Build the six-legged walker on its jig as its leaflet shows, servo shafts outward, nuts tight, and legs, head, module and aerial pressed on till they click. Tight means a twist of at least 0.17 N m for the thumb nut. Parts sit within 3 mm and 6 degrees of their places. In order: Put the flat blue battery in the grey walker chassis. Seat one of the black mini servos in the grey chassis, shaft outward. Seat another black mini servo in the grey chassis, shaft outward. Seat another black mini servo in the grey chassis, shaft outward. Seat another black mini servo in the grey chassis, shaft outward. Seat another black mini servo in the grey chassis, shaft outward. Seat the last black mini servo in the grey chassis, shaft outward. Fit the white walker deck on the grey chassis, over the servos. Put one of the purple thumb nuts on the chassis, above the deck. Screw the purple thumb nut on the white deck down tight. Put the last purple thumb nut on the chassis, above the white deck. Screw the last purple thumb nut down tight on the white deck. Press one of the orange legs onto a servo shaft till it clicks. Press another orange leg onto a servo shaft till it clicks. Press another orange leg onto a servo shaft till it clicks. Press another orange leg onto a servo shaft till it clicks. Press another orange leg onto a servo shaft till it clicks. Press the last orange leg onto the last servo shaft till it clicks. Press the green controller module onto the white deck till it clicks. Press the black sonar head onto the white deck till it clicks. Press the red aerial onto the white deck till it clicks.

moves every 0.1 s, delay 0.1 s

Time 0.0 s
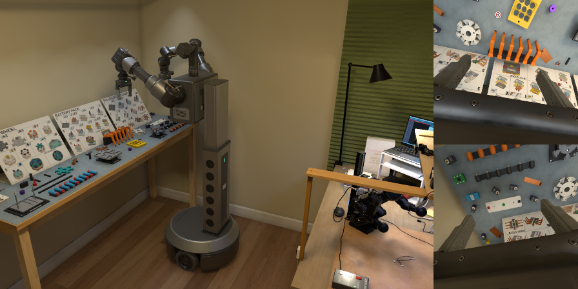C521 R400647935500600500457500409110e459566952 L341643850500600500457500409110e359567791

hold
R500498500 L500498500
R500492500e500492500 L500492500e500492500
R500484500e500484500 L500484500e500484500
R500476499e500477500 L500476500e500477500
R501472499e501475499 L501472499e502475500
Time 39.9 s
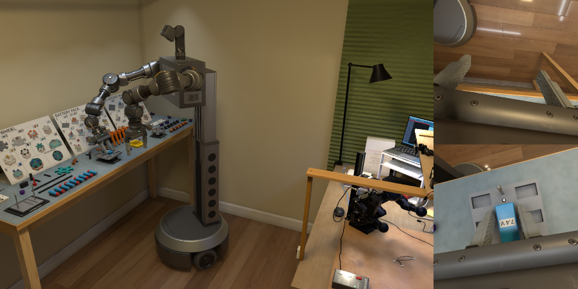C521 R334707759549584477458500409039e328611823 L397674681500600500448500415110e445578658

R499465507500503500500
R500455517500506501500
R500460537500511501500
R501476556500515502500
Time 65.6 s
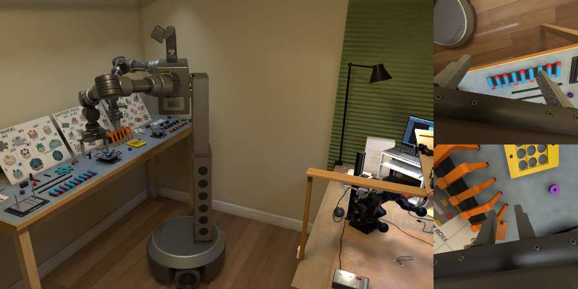C521 R332691826506600507579499439030e336590872 L346674670500600500421500439110e383577631

R509499569499507501500
R513500569499507502500
R516501567499507501500
R520500567499507501500e557507555
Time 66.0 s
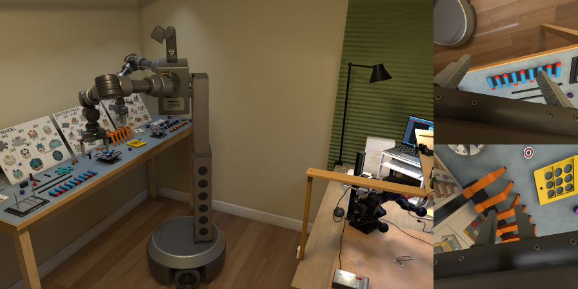C521 R335691854505600504573500432030e352589898 L346674670500600500421500439110e383577631

R523499566499506501500
R527499565499506502500
R530500564500506502500
R531500564500506501500
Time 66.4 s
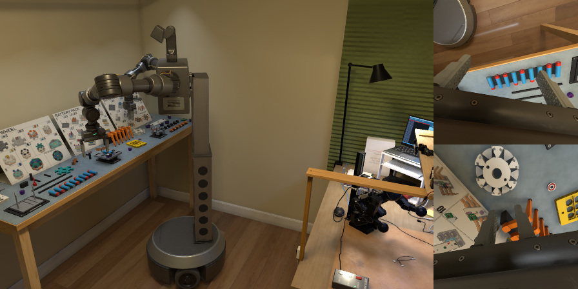C521 R344691881503600502567499425030e377591919 L346674670500600500421500439110e383577631

R530500563500505501500
R530504563499505501500
R529510560499505501500
R523526547500504501500
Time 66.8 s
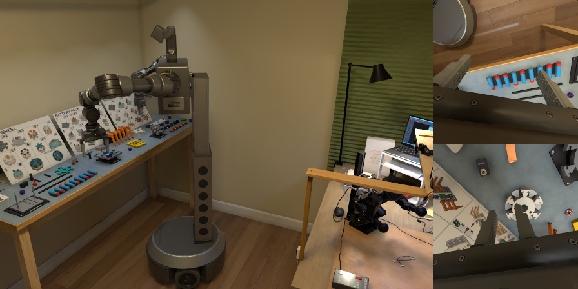C521 R358692911501600500560499420030e409594930 L346674670500600500421500439110e383577631

R516539534501503501500
R508539517
R501528505
R499514499
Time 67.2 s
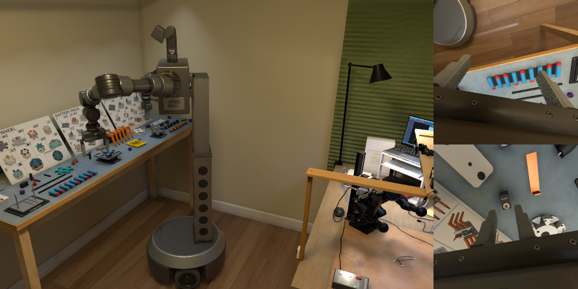C521 R364706923501600500557500418030e408596930 L346674670500600500421500439110e383577631

hold
hold
hold
R499505499
